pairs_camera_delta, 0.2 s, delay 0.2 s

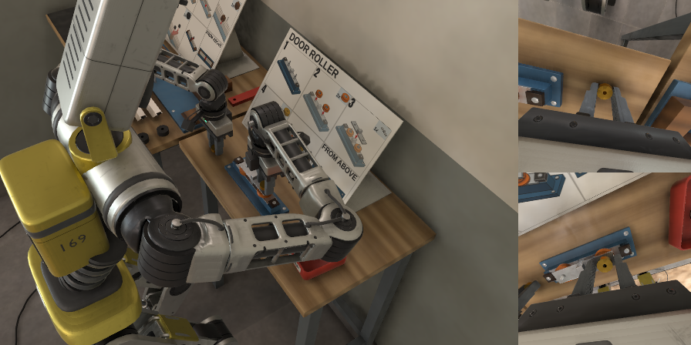R 15 27 1194, -1 67 74, 40 68 -61, 33. L -117 -69 1346, -2 67 74, -54 -63 56, 24. Base. Camera 970, 1 -67 -74

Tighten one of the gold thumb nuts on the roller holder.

R: position x=+0 y=+1 z=+0 rotation rx=+0.6 ry=-30.4 rz=-33.1 | L: grip=-6 | base forward=+0 left=+0 turn_left=+0.0
